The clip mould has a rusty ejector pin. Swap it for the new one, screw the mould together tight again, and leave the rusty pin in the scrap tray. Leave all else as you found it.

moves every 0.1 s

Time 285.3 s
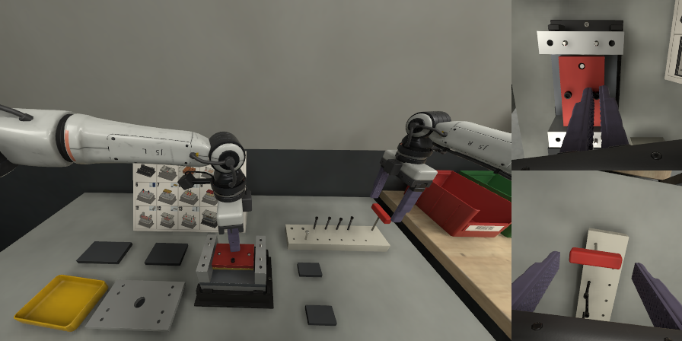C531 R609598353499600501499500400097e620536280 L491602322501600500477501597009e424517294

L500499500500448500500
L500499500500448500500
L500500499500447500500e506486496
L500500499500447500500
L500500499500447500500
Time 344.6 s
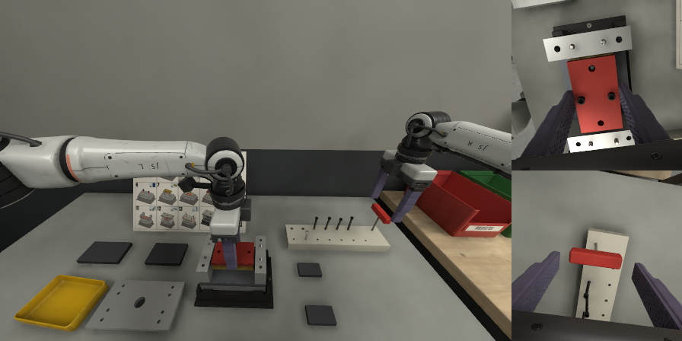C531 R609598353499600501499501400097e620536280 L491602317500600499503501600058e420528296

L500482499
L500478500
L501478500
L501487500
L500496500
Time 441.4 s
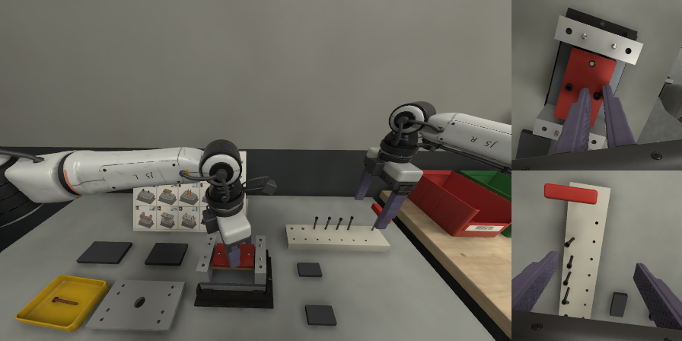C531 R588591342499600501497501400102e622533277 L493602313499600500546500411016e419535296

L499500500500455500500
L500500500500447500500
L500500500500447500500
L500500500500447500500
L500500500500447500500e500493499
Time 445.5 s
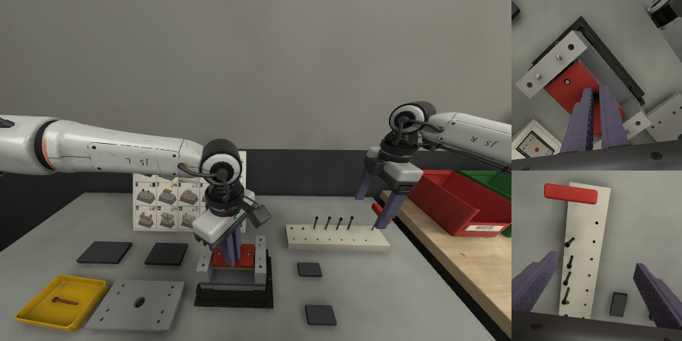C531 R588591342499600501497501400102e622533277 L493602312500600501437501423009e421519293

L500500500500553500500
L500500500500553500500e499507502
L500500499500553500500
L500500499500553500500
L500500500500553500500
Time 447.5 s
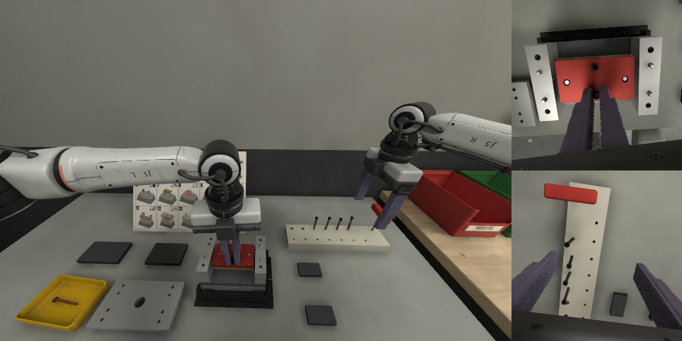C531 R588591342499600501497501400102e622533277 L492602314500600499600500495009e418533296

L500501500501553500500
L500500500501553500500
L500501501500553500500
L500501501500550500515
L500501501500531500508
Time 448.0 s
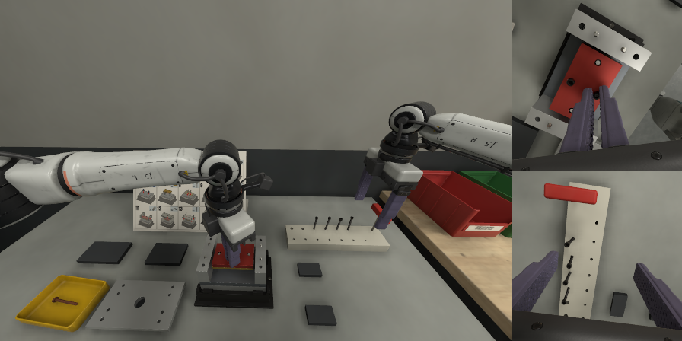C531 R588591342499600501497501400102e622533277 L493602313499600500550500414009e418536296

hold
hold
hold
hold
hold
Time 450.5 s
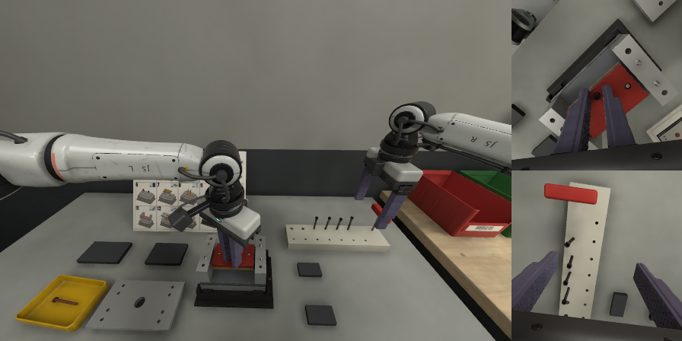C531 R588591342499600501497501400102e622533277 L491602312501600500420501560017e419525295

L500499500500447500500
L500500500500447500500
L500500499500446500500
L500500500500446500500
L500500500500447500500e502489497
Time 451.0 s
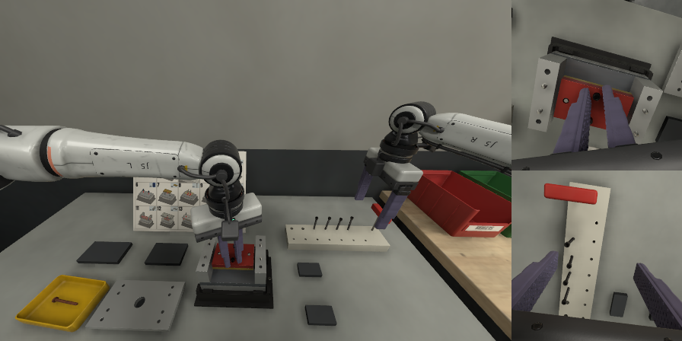C531 R588591342499600501497501400102e622533277 L492602311500600501407501462017e420522294

L500499500500446500500
L500499500500446500500
L500500500500447500500
L500501500500450500500
L501500500500469500500
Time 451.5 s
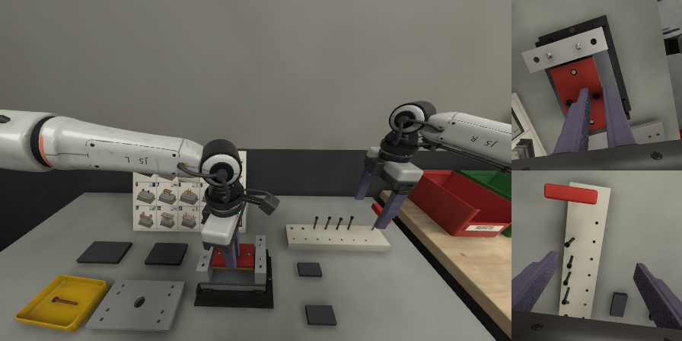C531 R588591342499600501497501400102e622532277 L493602312499600501488501401017e421517293

L500500500
hold
L499500500500500500483
hold
hold
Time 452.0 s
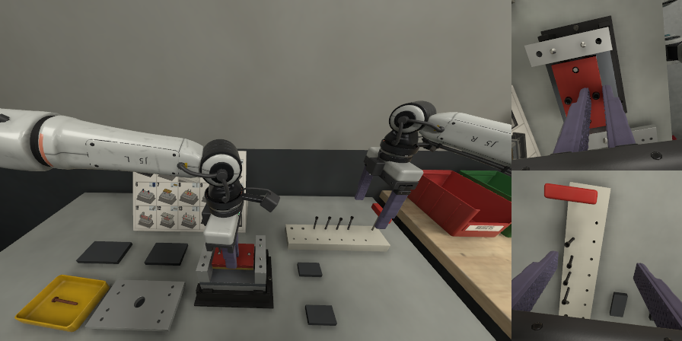C531 R588591342499600501497501400102e622532277 L493602313499600501491501400017e421516293

hold
hold
hold
L500500500500504500500
L500500500500523500500
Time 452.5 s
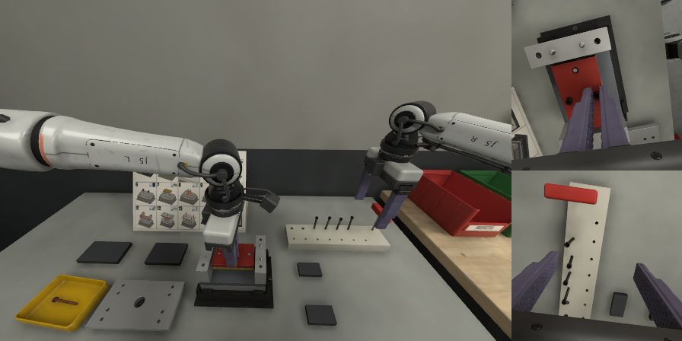C531 R588591342499600501497501400102e622532277 L493602313499600501489501401009e421517293

L501500500500543500500
L501500500500552500500
L501500500500554500500
L500500500500554500500e498507502
L500500500500554500500
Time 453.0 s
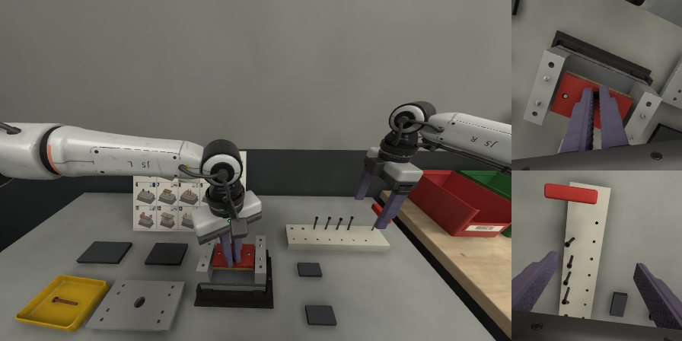C531 R588591342499600501497501400102e622533277 L492602312500600501409501459009e420522294

L500500500500554500500
L500500500500554500500
L500500499500554500500
L500500499500554500500e500505501
L500500499499554500500
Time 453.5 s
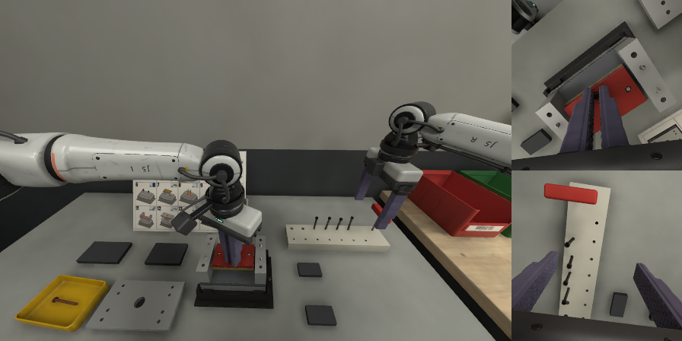C531 R588591342499600501497501400102e623533277 L492602311501600501413500549009e419526295

L500500500499554500500
L500500500500554500500
L500500500500554500500
L500500500500554500500e498503500
L500500500500554500500
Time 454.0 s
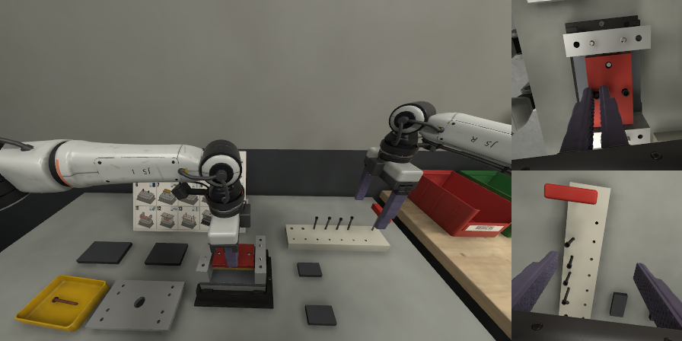C531 R588591342499600501497501400102e622533277 L491602312501600500508500600009e419529296

L500500500500554500500
L500499500499554500500
L499500500500554500500
L499500500500554500500
L500500500500554500500e499502500
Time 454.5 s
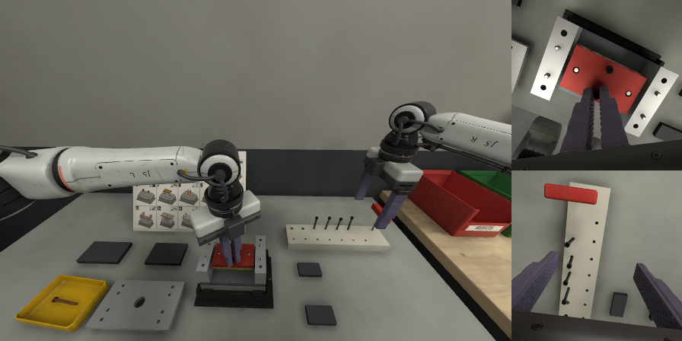C531 R588591342499600501497501400102e622533277 L491602313500600499590500544009e418533296

L500500500500554500500
L500500500500554500500
L500500500500554500500
L500500500500554500500
L500500500501554500500
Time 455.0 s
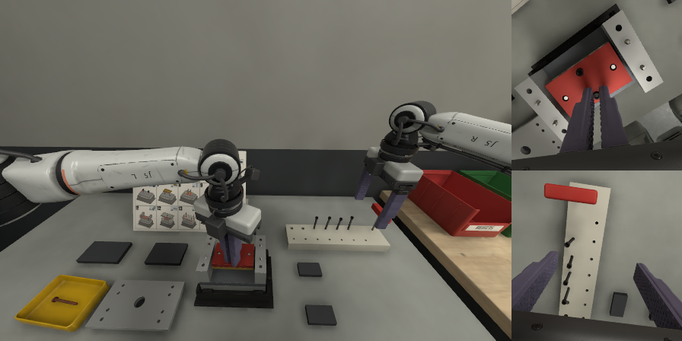C531 R588591342499600501497501400102e622532277 L492602314499600499584500445009e418535296

L501501500501554500500e500499500
L501501500500550500514
L500501500500531500508
L500501500500511500500
hold
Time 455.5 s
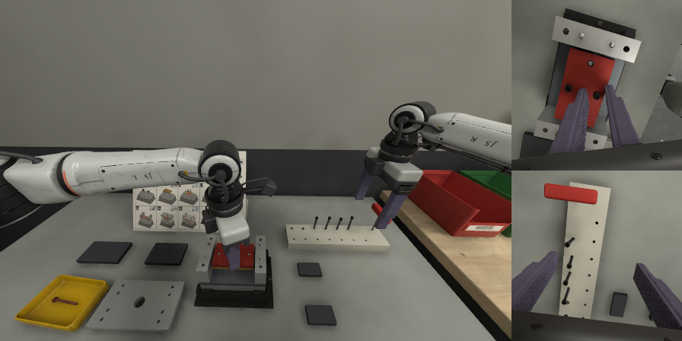C531 R588591342499600501497501400102e622533277 L493602313499600500538501408020e418535296

hold
hold
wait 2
R512499506 L500486500
R525499513 L499473500500498500540
R535499518 L490470499500489500540
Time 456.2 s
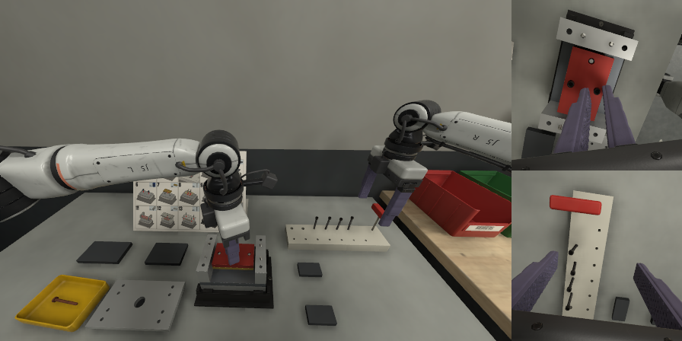C531 R592591344499600501497501400102e622533277 L493598313499600500539501408017e418533296

R540499522500499500500 L477474499500479500540
R536504521 L463486499500468500540
R527511517 L453498498500458500540
R515515510 L449503497499454500540
R505515504 L448502497499454500540e460499470
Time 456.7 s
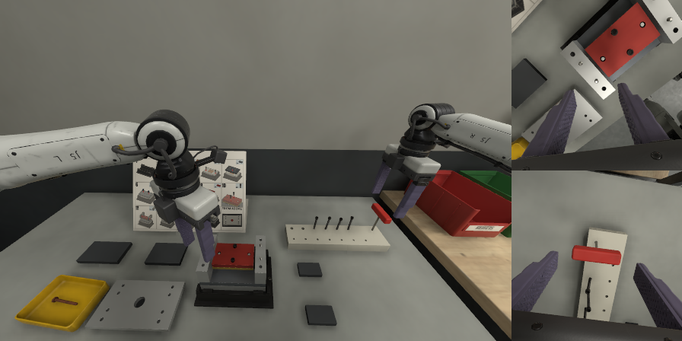C531 R609594353498600500498500400102e619535281 L474590313499600500583501444057e400530286

R501510501 L448501498499454501540
L449500499499454501540
L449501499499454500528
L449502498500454501500
L449503498500455501500
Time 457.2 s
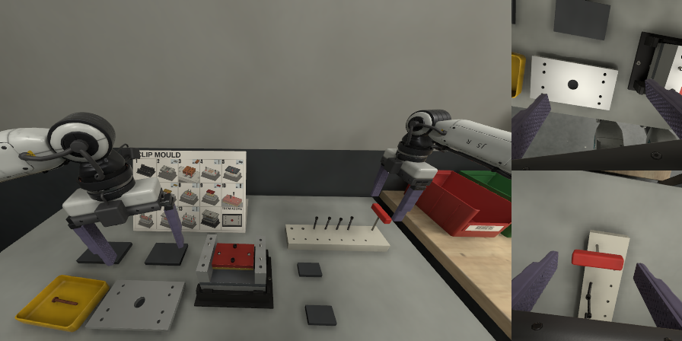C531 R610597354499600501498500400102e619536281 L442591312500600499593500537128e382533267

L449503500500455501500
L448503500499454500500
L450504500500455500500e486503469
L455503500500459501500e489502473
L461501499500464501500
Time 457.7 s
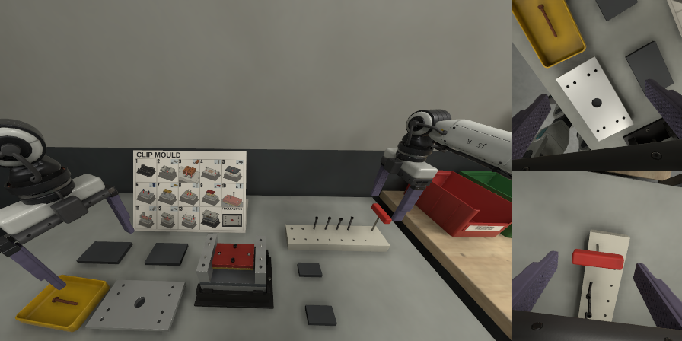C531 R610597354499600501498501400102e619536281 L414592311501600499533500595128e372536250

R500500500 L470500499500473501500
L479500499500482501500
L490500499500491500500
L497500500500497500500
L500500500
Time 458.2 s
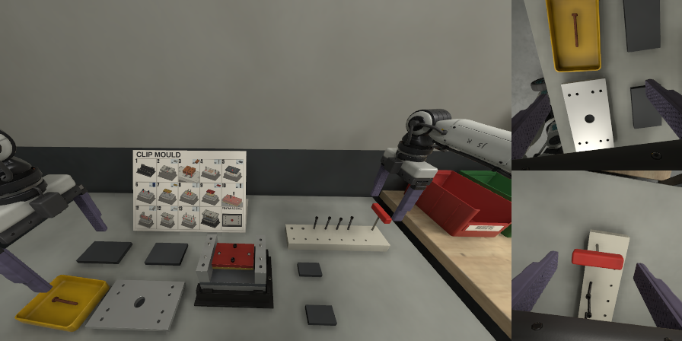C531 R610597354499600501498501400102e619536281 L404592310502600499502500600128e370538244

hold
hold
hold
R500511500500499500500
R501522500
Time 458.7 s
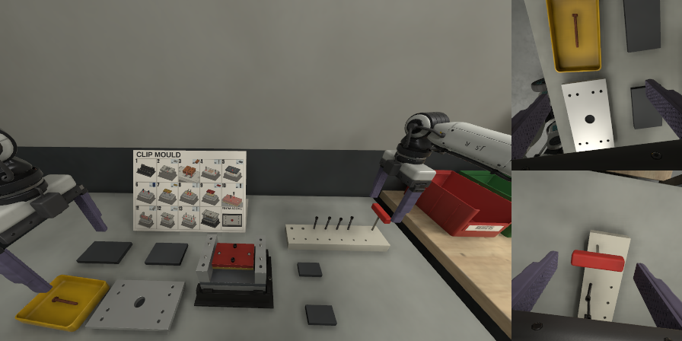C531 R610598354499600501498501400102e619536281 L404592310501600499502501600128e371538245

R501528499500499500500e503509498
R501529499e503508497
R500524499
R499517500
R499508500
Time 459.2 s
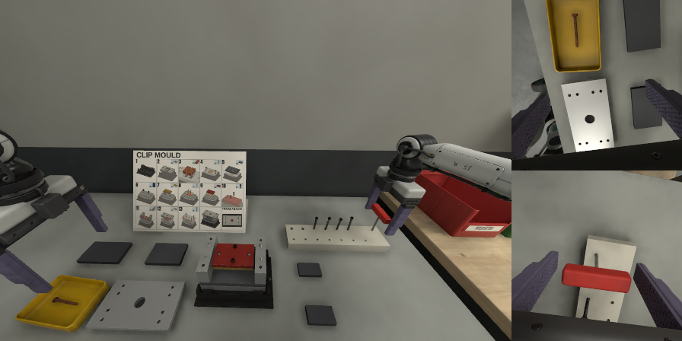C531 R610612353499600501499501400102e620541280 L404593310501600499502501600128e370538244

R500502500
hold
R500500500500500500460
R500500500500500500460
R500500500500500500460
hold
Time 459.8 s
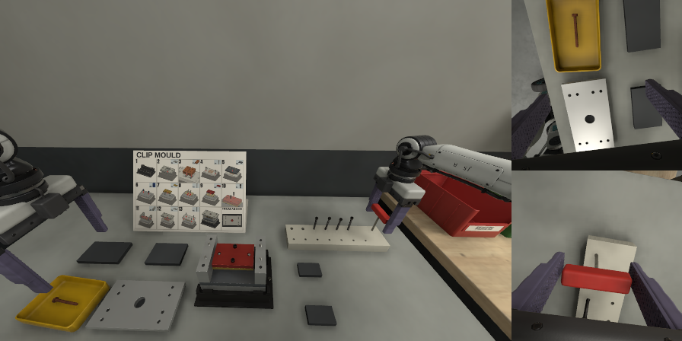C531 R610613353499600501499501400076e620542280 L404593310501600499502501600128e370538244

R500500500500500500460
R500500500500500500490
R500500500500500500490
R500500500500500500490
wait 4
R500499500
R500498500
R500497500
R500496500
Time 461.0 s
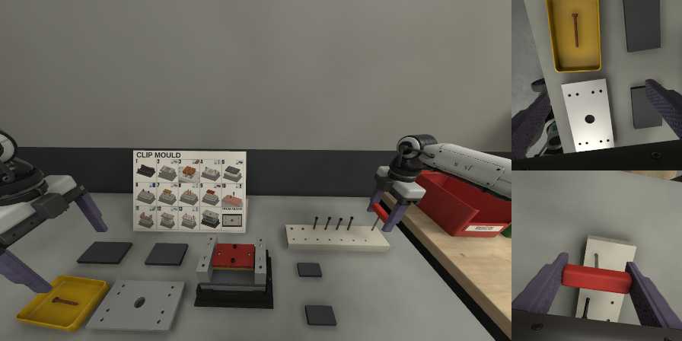C531 R610612353499600501499501400075e620541280 L404593310501600499502501600128e370538244

R500495500
R500493500
R499489500
R499486500
R500483500
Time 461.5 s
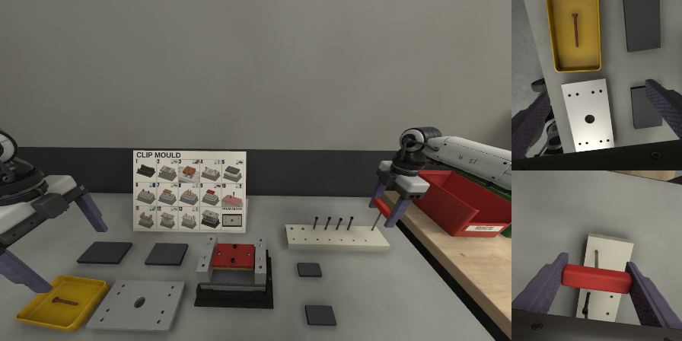C531 R610606353499600501499501400075e620539280 L404593310501600499502501600128e370538244

R501483500
R501489499
hold
R500500500
hold
R498499499500499500500
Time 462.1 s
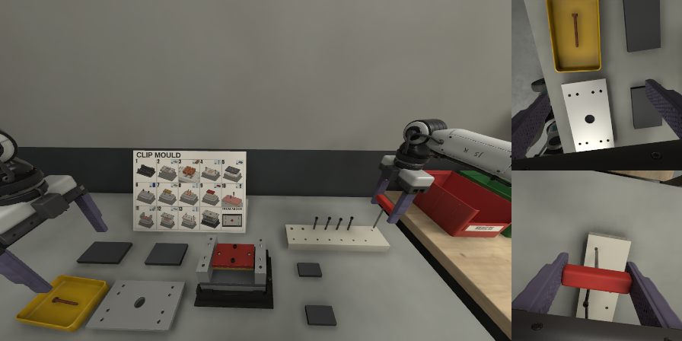C531 R610603353499600501499501400075e620538280 L404593310501600499502501600128e370538244

R488496496500495500500
R477493493500491500500
R465490491500487500500
R457487489500484500500
R453485488500483501500
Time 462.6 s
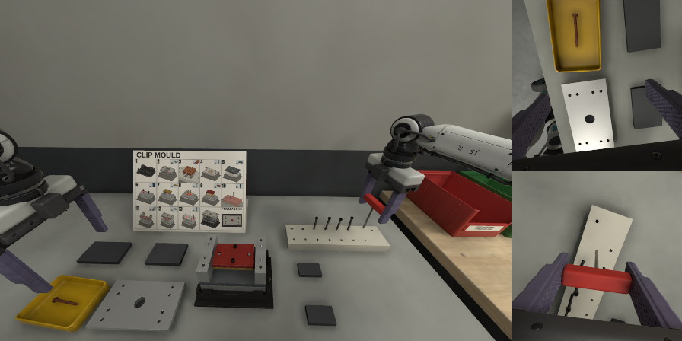C531 R596598350500600501519501402075e620536279 L404593310501600499502501600128e370538244

R453485487499483501500
R454486487499483500500e490489507
R455486488499483500500
R455486488499483501500
R455486488500483501500
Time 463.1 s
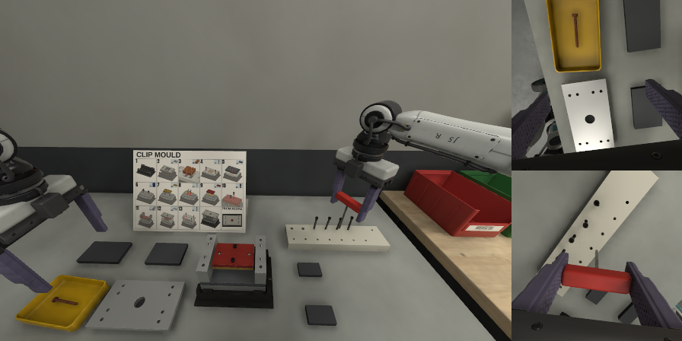C531 R570590343499600500550501413075e615531284 L404593310501600499502501600128e371538245

R455486488500483500500
R454485488500483500500
R454486488500483500500
R455486488500483501500
R455486488499483501500
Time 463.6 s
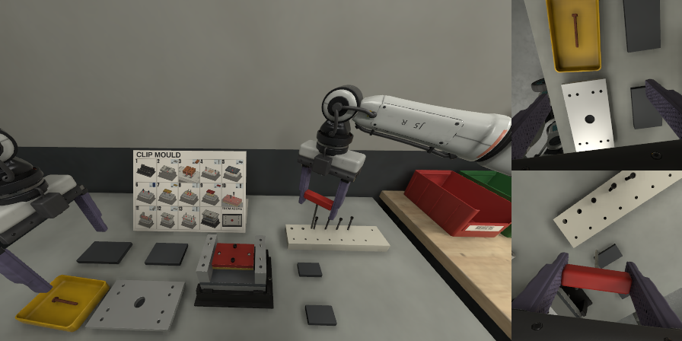C531 R548583337499600500573501432075e603527291 L404593310501600499502501600128e371538244

R455486488500483500500
R454487487500483500500e469488510
R454487486500483500500
R455488487500484501500
R454491487500483501500
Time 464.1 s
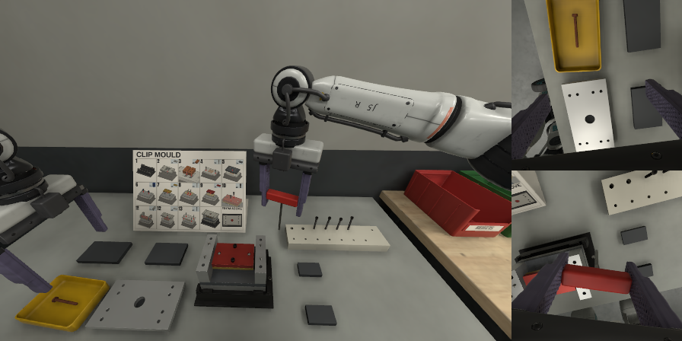C531 R520575330499600499592500462075e585521297 L404592310501600499502501600128e371537245

R454492488500483500500
R455492488500484500500
R459493488500485501500
R466496490500487501500
R477502493501491501500
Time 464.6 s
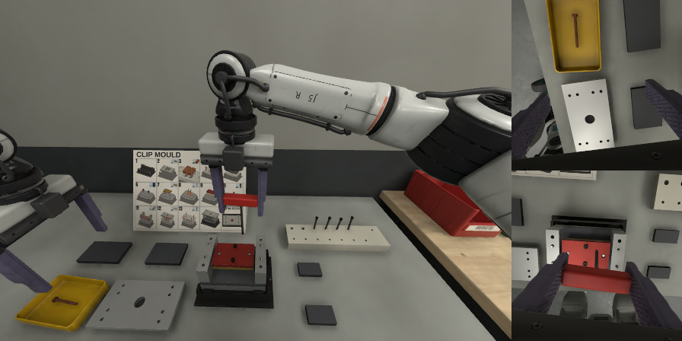C531 R497571323500600499600500491075e565519299 L404592310501600499502501600128e371537245

R486506496501495500500
R494505499500498500500
hold
hold
hold
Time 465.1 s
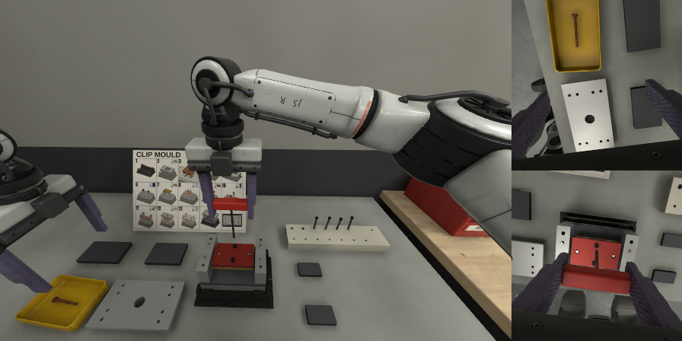C531 R493573323499600499600501495075e562520299 L404592310501600499502501600128e370537244

R500509500500499500500
R500517501
R500517501500499500500
R501513500
R500508500
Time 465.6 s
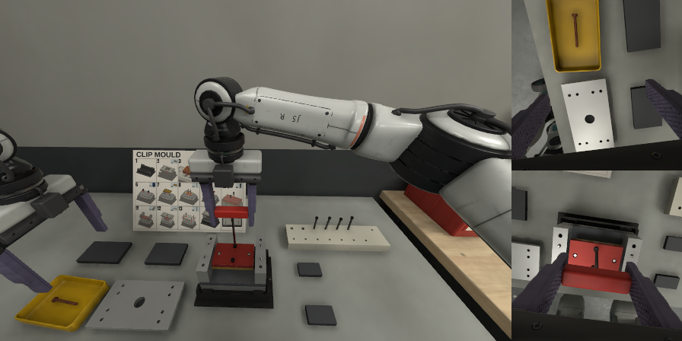C531 R493580323499600499600501497075e563524300 L404592310501600499502501600128e370537244

R500505500
R500505501
R500505501500501500500
R501503500500508500500
R501501500500514500500
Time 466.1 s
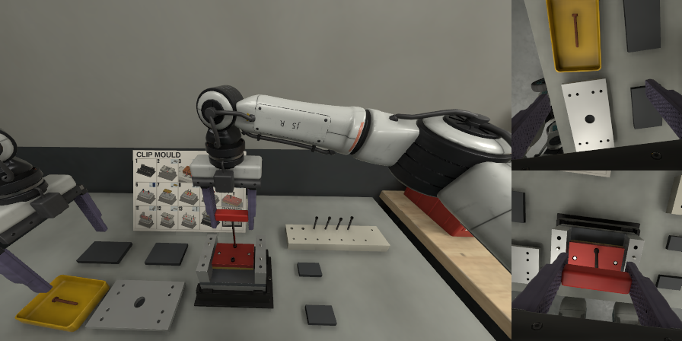C531 R493582323499600499600501492075e563525300 L404592310501600499502501600128e370538245

R501501500500510500500
hold
hold
R500501500500523499500
R500502499500546500500
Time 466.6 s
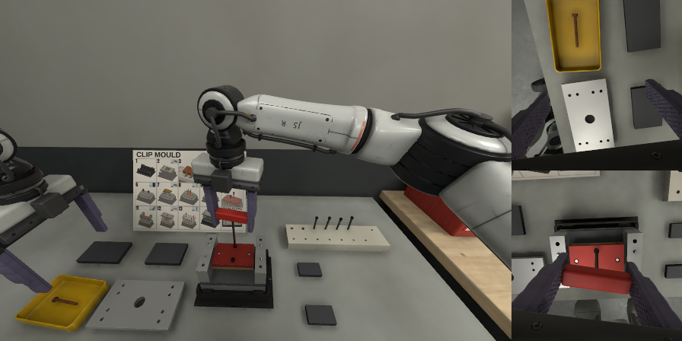C531 R493582323499600500595501470075e563524300 L404592310501600499502501600128e370538245

R501502499500553500500e501492498
R501502500500553500500
R501502500499553500500
R500501500500553500500
R500501499500554500500
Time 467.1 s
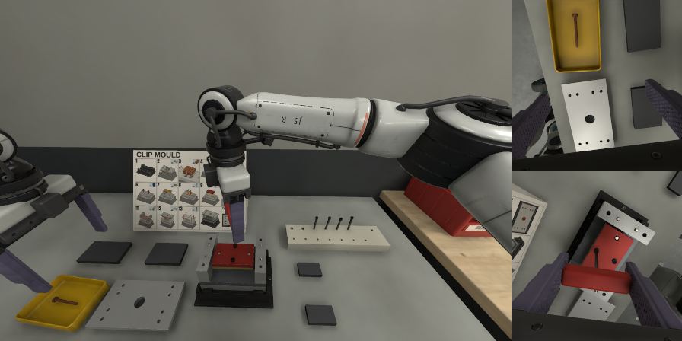C531 R493582322499600500525501403075e564520299 L404592310501600499502501600128e370537245

R500501499500554500500
R500501500500553500500
R500501500500553500500e499489496
R500501500500553500500
R500501500501553500500
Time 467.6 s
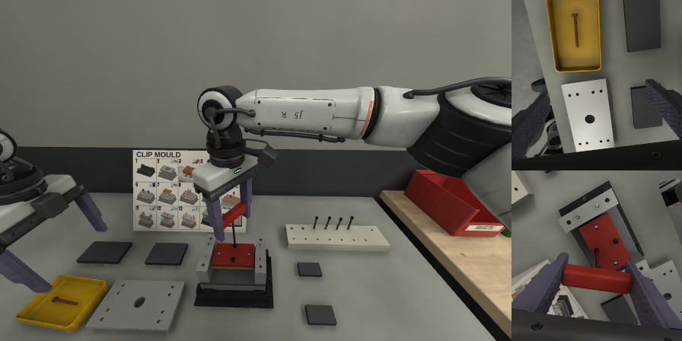C531 R492582321499600501437500422075e564515297 L404592310501600499502501600128e371538245

R500501500501553500500
R500501501500553500500
R500501501500553499500
R500501501500554499500
R500501501501554499500
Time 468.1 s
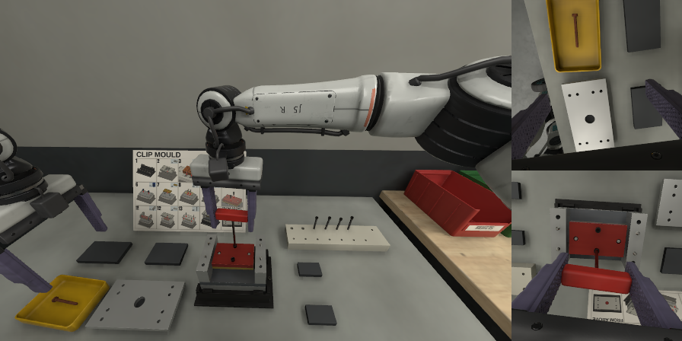C531 R491582322500600500402500522075e563511295 L404592310501600499502501600128e371537245

R500501501501554499500
R500501501500555500500e495486493
R500501502500552500500
R501501501501533500500
R501501501501513500500
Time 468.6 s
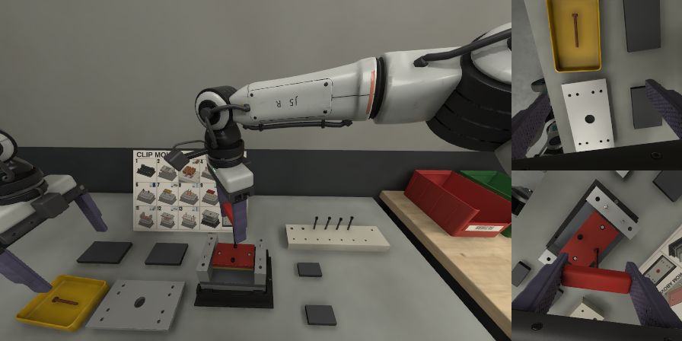C531 R491582323501600500452501588075e560505292 L404593310501600499502501600128e371538245

hold
hold
R501500501500497500500
R501500501500491500500
R501499501501489500500
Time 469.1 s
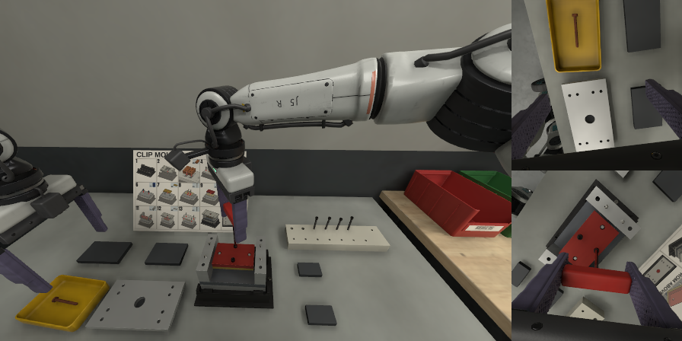C531 R491582323501600499448501586075e561506292 L404593310501600499502501600128e371538245

R500497500501491500500
R500495500501494500500
R500494500500496500500
R499493500500498500500
R499492500500499500500
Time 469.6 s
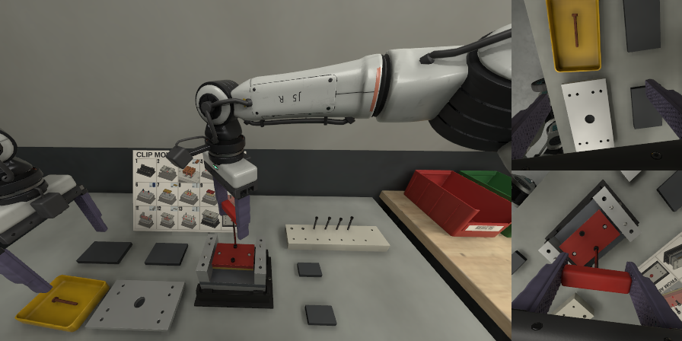C531 R491580323501600500440500580075e561505292 L404593310501600499502501600128e370538244

R500486498500496500500
R500482496500490500500
R500487497500476500500
R500495498500462499500
R501500498500456499500
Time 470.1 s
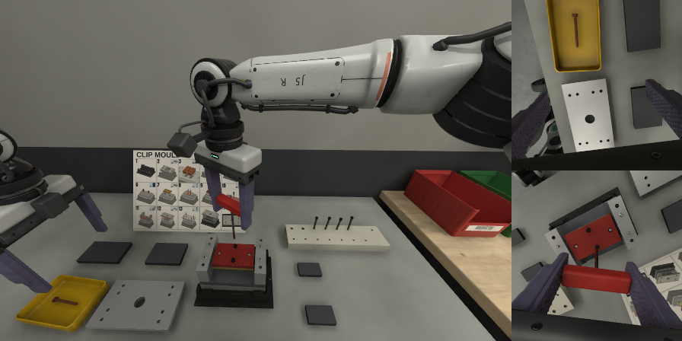C531 R491573321501600501415501553075e561505292 L404593310501600499502501600128e370538245

R500500498500456500500
R500499497500456500500
R500500497500455500500
R500500497500455500500
R500499497500455500500
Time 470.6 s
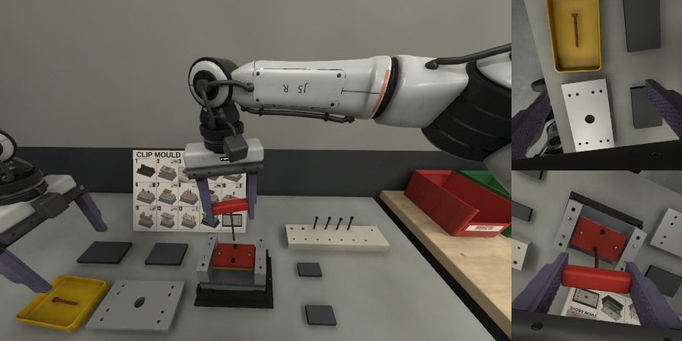C531 R491573319501600502402501479075e563510295 L404593310501600499502501600128e370538244

R499499497500455500500
R500499496500455500500
R500499497500455500500
R500500497500455500500
R500500497500455500500
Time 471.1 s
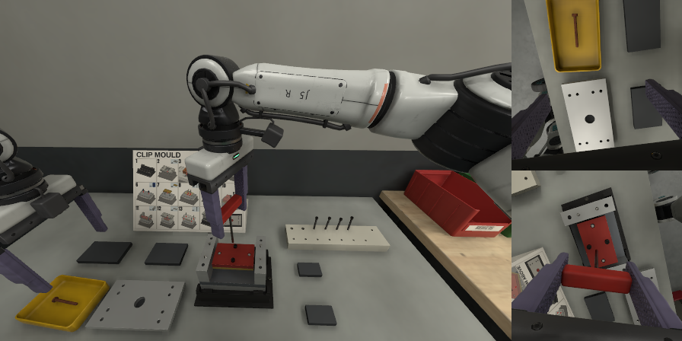C531 R492573317499600502461501408075e564514297 L404593310501600499502501600128e370538244

R500500497500455499500e499505502
R500500497500455499500
R499500497499455500500
R499500497499455500500
R500500497500455500500
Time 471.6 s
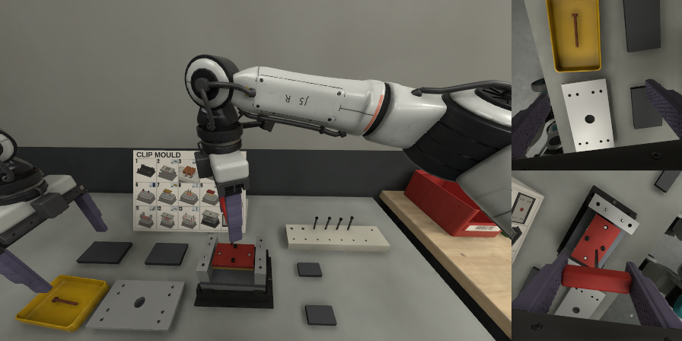C531 R493573316499600500545500411075e564518298 L404593310501600499502501600128e370538244

R500500496500454500500
R501500497500455500500
R500500497500455500500
R500500497500456500500e500503501
R500501497500461500500
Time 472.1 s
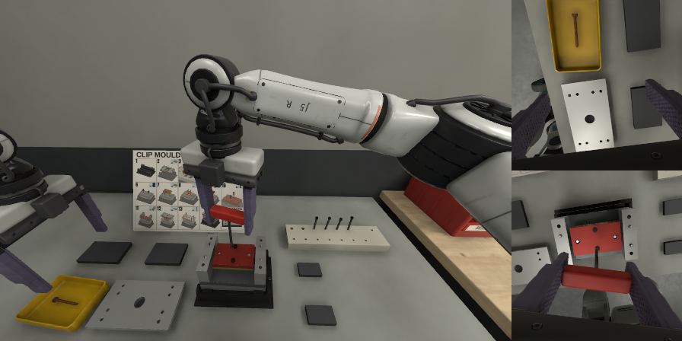C531 R493573314499600499597501476075e564521299 L404593310501600499502501600128e370538244

R500502498500468500500
R500502499500481500500
hold
hold
R500508498500500500500
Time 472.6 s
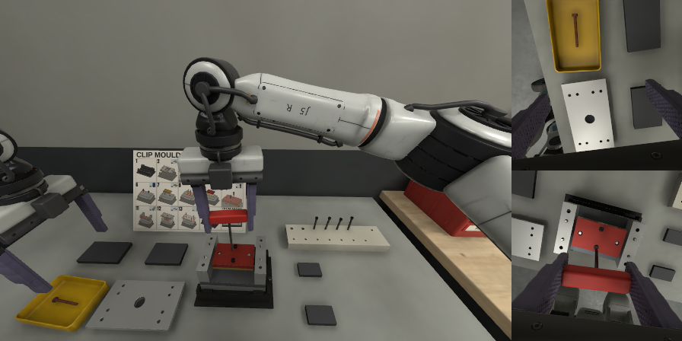C531 R493574314499600499600501507075e564523300 L404593310501600499502501600128e370538244

R500516496500499500500
R500517497
R500513499
R499508499500499500500
R500505500
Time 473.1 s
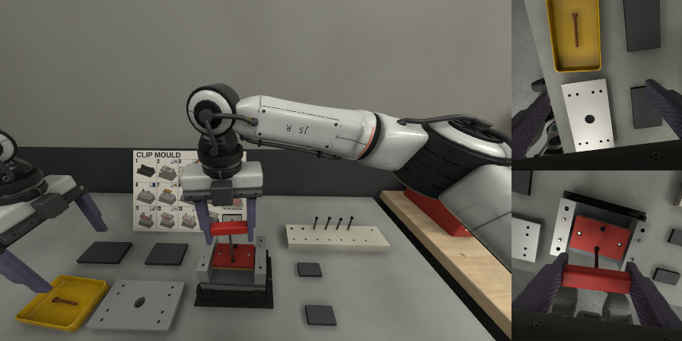C531 R493581313499600499600501508075e565526300 L404593310501600499502501600128e370538244

R500505501
R501505501500502500500
R501505501501508500500
R501505501501513499500
R501505501500510499500
